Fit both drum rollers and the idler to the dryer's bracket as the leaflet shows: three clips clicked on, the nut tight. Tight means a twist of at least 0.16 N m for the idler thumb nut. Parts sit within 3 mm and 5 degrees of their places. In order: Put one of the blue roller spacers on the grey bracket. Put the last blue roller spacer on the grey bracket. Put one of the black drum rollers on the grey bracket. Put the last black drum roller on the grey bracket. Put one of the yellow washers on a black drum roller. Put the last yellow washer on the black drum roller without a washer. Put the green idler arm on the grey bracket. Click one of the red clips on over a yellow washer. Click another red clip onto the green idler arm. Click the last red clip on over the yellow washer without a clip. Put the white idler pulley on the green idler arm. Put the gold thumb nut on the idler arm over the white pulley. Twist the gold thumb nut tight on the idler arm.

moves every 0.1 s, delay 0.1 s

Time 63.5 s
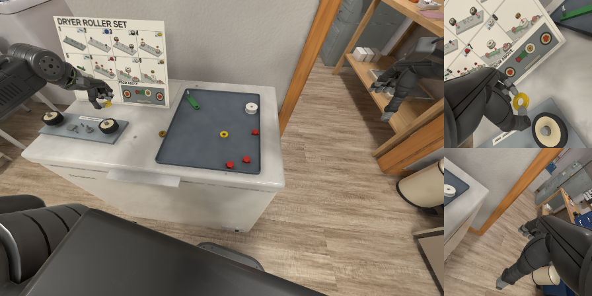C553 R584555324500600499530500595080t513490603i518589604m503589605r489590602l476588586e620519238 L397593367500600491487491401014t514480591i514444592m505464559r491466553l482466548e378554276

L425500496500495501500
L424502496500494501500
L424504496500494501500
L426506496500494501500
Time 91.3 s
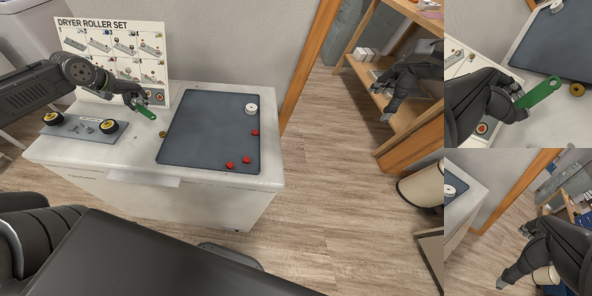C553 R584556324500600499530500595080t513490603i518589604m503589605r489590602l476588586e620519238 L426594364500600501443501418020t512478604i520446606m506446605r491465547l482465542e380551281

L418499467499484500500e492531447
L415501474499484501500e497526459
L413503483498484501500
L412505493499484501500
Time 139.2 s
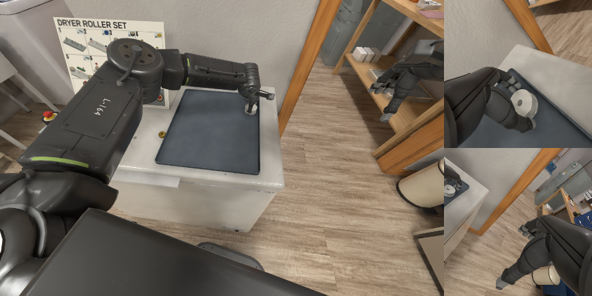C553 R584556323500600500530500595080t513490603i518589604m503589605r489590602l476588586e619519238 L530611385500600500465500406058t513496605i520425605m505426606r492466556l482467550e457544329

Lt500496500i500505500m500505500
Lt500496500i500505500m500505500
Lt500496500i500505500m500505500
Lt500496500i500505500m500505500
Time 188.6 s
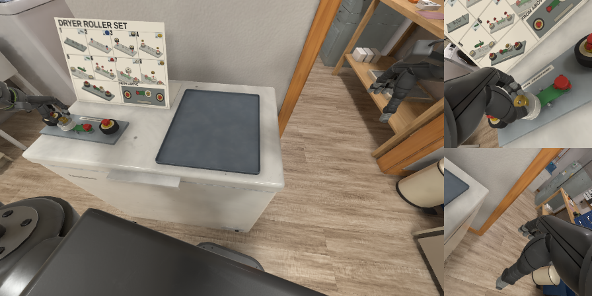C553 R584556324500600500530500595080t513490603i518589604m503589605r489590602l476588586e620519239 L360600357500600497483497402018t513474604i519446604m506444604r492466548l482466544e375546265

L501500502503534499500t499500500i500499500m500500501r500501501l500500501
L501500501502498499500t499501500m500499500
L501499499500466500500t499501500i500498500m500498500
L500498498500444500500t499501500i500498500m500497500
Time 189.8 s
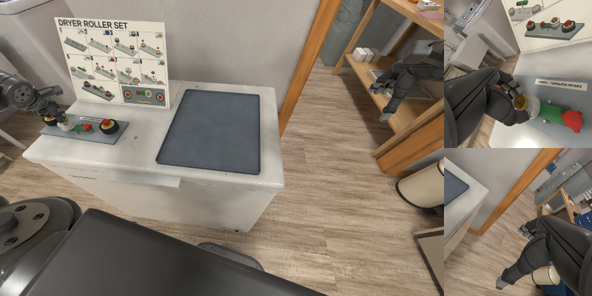C553 R584556324500600499530500595080t513490603i518589604m503589605r489590602l476588586e620519238 L361600357502600499570498429030t513481604i520439605m505439605r492467552l482467547e376543266

L500499499500494501500t500497500i500505500m500506500
L501499499500509501500t500496499i500502500m500502499
L501500498500531500500t500488497i500504499m500504498r500499499l500500499
L501500498500551500500t501481494i499506498m499507497r500500497l501500498
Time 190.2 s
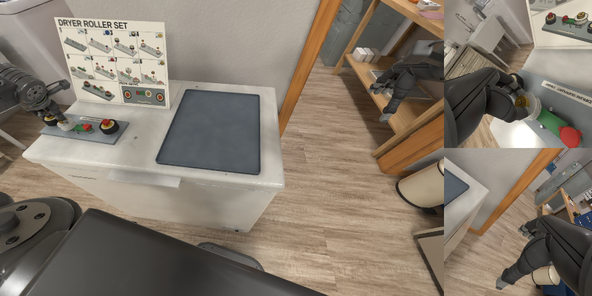C553 R584556324500600499530500595080t513490603i518589604m503589605r489590602l476588586e620519238 L361600357500600500580500440021t513477605i520444605m505443606r491467555l482467550e376544268

L500500497500562500500t501481493i499508497m499509496
L499500498501565500500i499509497m500511496r500500498l501500498
L498500499501566500500r500500498l501500498
L497500500502566500500r500500498
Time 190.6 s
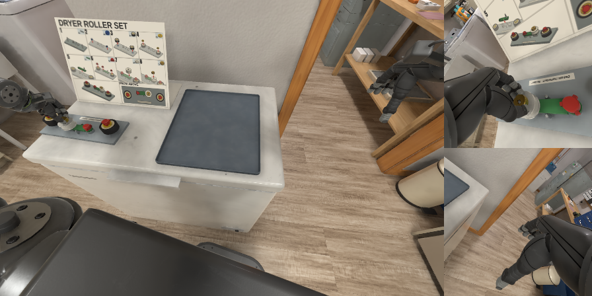C553 R584556324500600500530500595080t513490603i518589604m503589605r489590602l476588586e620519239 L361601357501600498532498405017t514473604i520444605m505443605r491467553l482467548e375542263

L498500501502569499500t500483494r500500498l500500498
L499500501503569499500
L501499501503553498500t499483494r500500498l500500498
L501499501503532499500
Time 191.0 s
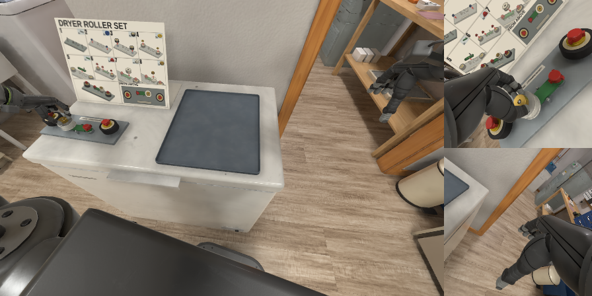C553 R584556324500600500530500595080t513490603i518589604m503589605r489590602l476588586e620519239 L360601357499600497460497408017t515474604i520445604m506443605r492467550l482467545e376548270

hold
hold
Li499507498m499510497r500499499l500499499
Lt498485495i499506499m499509497
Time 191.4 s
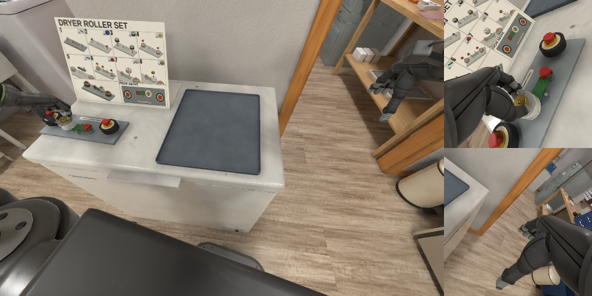C553 R584556324500600499530500595080t513490603i518589604m503589605r489590602l476588586e620519238 L361601357500600500437500423017t514474604i520445604m506443605r492467549l482467544e378549276

Lt498489497i499504499m500507498r500499499
L501499499500499500500t499494499i499503500m500504499
L501500499500498500500t500499500i500501500m500501500r500501500
L501500499500487500500t501500500i500499500m500499500r500501501
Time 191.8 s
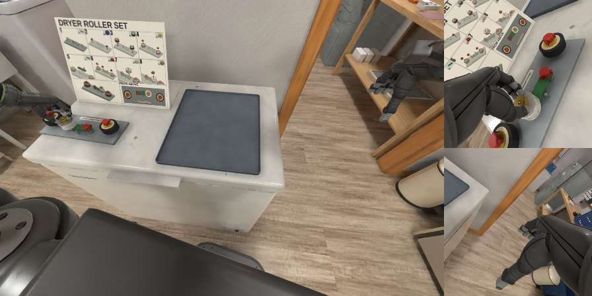C553 R584556324500600499530500595080t513490603i518589604m503589605r489590602l476588586e620519238 L361600357500600500437500423019t513475605i520445605m505443605r492466548l482466543e378550276

L500500499499466500500t501500500i500498500m500498500
L500499498499447500500t500501500i500497500m500498500e491489461
L501497498500437500500t500502500i500497500m500497500
L502496498502434500500t499506500i500495500m500496500r500500502l500500501
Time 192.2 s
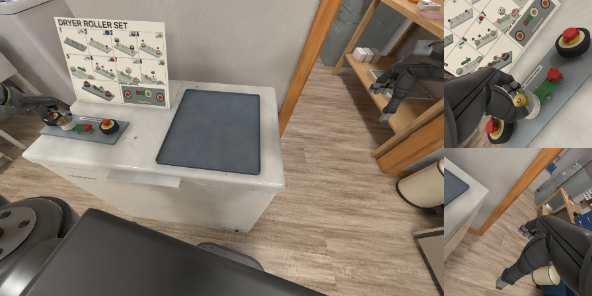C553 R584556324500600499530500595080t513490603i518589604m503589605r489590602l476588586e620519238 L360601357500600497470497405023t514476605i520442605m505440605r492467549l482466543e376548269

L503496500503434500500t499506500i500494500m500495500l500501504
L503496501503434501500m500498500r500499504
L502497502503431501500i500499500m500501500r500500503
L500497502503432502500t499496500i500503500m500503500r500500504l500500504
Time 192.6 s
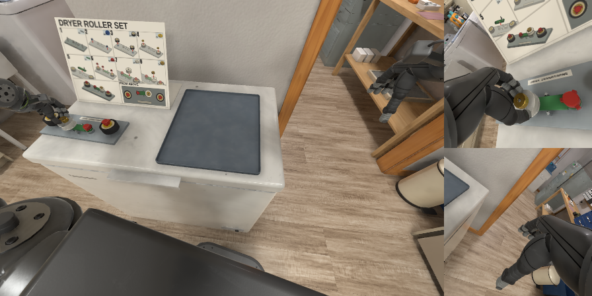C553 R584556324500600499530500595080t513490603i518589604m503589605r489590602l476588586e620519239 L361601357501600497542497409034t513482605i520436605m505436605r492466552l482467547e376542263

L499497501503450502500t499494500i500509500m500505500
Li500509500m500505500
Lt500496500i500505500m500505500
L500498498500497501500i500503500m500505500
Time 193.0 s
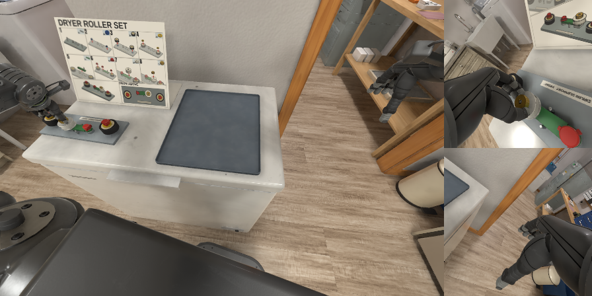C553 R584556324500600499530500595080t513490603i518589604m503589605r489590602l476588586e620519238 L361600357501600501582500442022t512477605i520444605m505442605r492467555l482467550e376543268

Lt501497499i499501500m500501500
Lt501491497i499504499m500502498r500499499l501500498
Lt501486495i499506498m500505497r500500497
Lt501487496
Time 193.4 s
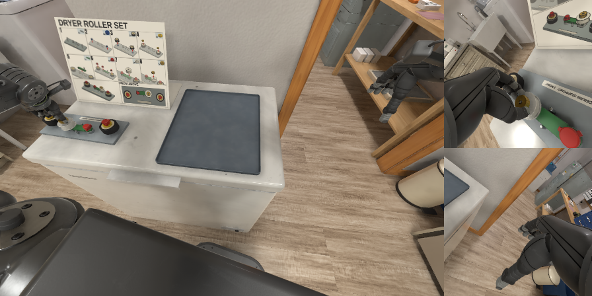C553 R584556324500600499530500595080t513490603i518589604m503589605r489590602l476588586e620519238 L361600357500600500582500443020t513476604i520445605m505443605r492466554l482467549e376543268

L500499499500509500500t501487496i499507498m500506498r500500498l501500498
L500499498500530500500r500500498
L501500498499550499500r500500498l500500498e497495480
L501500497500562499500t500486496i499508498m500507498r500500498l500500498
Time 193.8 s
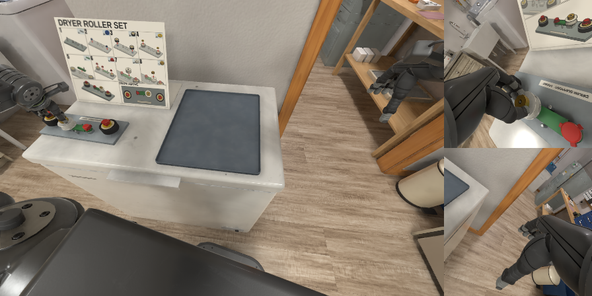C553 R584556324500600499530500595080t513490603i518589604m503589605r489590602l476588586e620519238 L361600357500600500571499430018t513475604i520445605m505444604r492467552l483467547e376542267

L500499498501566500500t500484495i499509498r500500498l500500498
L499500499502567500500t501483494i499510497m500509497r500500498l500500498
L498500500502568500500
L499500500502570500500r499499499l500499499
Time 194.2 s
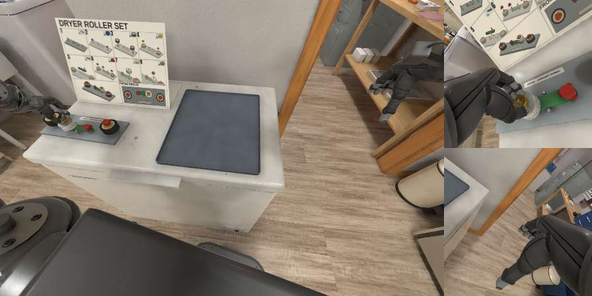C553 R584557324500600500530500595080t513490603i518589604m503589605r489590602l476588586e620519239 L361601357501600497507497400018t512474604i520446605m505444605r492467549l482467545e375543263

L500500501503570499500t501486496i498507498m500507498r500499499
L501499501503553499500t500495499i499502500m500502500
L501499501503528499500t499500500i500499500m500499500r500501501l500501501
L501499500501491499500t499501500i501499500m500498500r500501501
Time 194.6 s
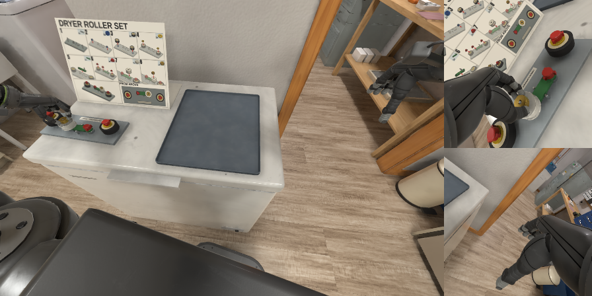C553 R584557324500600500530500595080t513490603i518589604m503589605r489590602l476588586e620519238 L360601357500600499443499418019t513476604i520445605m505444605r492466548l482466544e377549273

L501499499500460500500t499501500i500498500m500498500
L501498498500442500500t500502500i500498500m500497500
L502496498501435500500t500505500i500495500m500495500r500500501e496478466
L502496499502434500500t500505500i500494500m500495500r500500502l500500502e499478479
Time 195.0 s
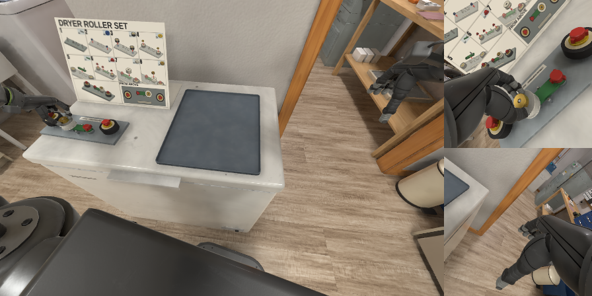C553 R584556324500600499530500595080t513490603i518589604m503589605r489590602l476588586e620519238 L360601357500600497479497402024t513478604i521442605m505440605r492467549l482467545e376547267

L503496500502434500500t500504500i499496500m500498500r500499504l500500503e501483492
L503496501503433501500m500501500e502491506
L502497501503430501500t500502500i499500500r500500503e502504518
L500496501503440502500t500495500i500505500m500504500r500500503l500500503
